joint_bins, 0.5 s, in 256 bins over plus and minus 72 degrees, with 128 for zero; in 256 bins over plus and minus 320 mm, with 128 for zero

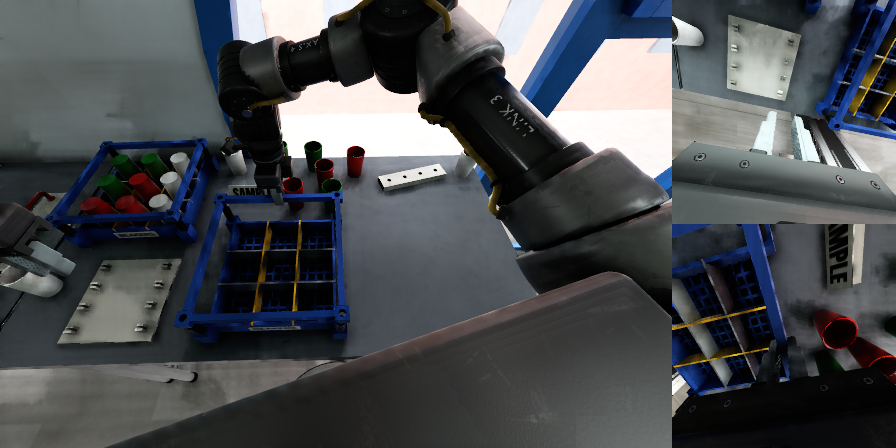R joints 106 -3 -116 77 -67 22 -84, 556 -11 985, -1 0 -100, 96 -27 -1, 12. L joints 136 49 -122 131 -74 24 -29, 403 330 1109, 1 0 -100, -27 -96 0, 22. Torso joints 765. Base. Head -17 54. Camera 120 -21 1450, 56 -17 -81, -29 -96 0

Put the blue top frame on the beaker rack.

125 127 127 127 129 126 128 0 128 128 128 128 128 128 128 52 128 128 128 128 128 128
